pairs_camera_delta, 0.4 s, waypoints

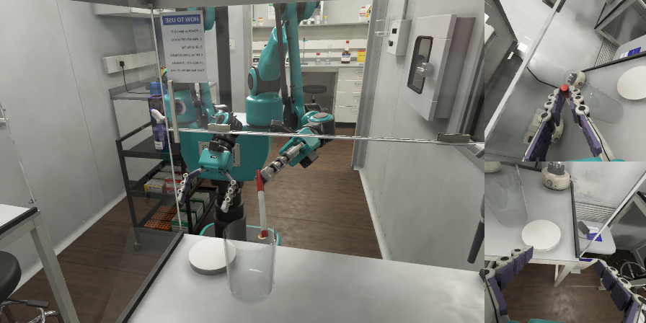R -107 118 783, -26 87 -41, -93 -12 34, 116. L 49 28 619, -62 45 -64, -43 49 76, 15. Camera 491, -3 -92 -40

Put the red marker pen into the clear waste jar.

R: position x=+0 y=+0 z=+0 | L: position x=-17 y=+41 z=-13 rotation rx=+19.4 ry=-13.0 rz=+9.3 grip=-15
